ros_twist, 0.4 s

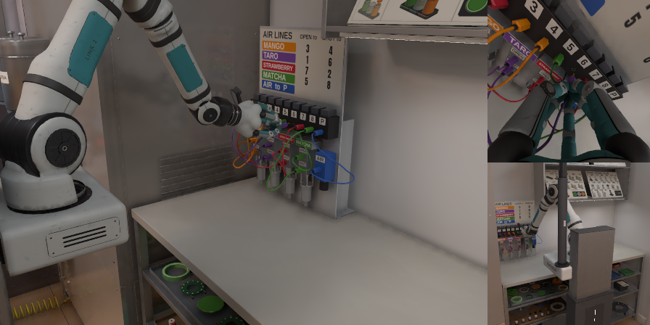R 730 164 284, 95 -1 -32, -6 -99 -13, 5, tips 0 -11 148, 11 -4 147, 5 7 147, -6 10 147, -9 -3 147. Base. Camera -81 -814 594, 55 77 -32, 81 -58 0

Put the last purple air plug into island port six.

twist: {linear: {x: 0.018, y: 0.001, z: -0.004}, angular: {x: 0.00, y: 0.03, z: 0.00}}
gripper: {position: 0.000}
thumb: {thumb_x: 0.000, thumb_y: 0.000, thumb_z: 0.000}
index: {index_x: 0.000, index_y: 0.000, index_z: 0.000}
middle: {middle_x: 0.000, middle_y: 0.000, middle_z: 0.000}
ring: {ring_x: 0.000, ring_y: 0.000, ring_z: 0.000}
little: {little_x: 0.000, little_y: 0.000, little_z: 0.000}
cmd_vel: {linear: {x: 0.000, y: 0.000}, angular: {z: 0.000}}
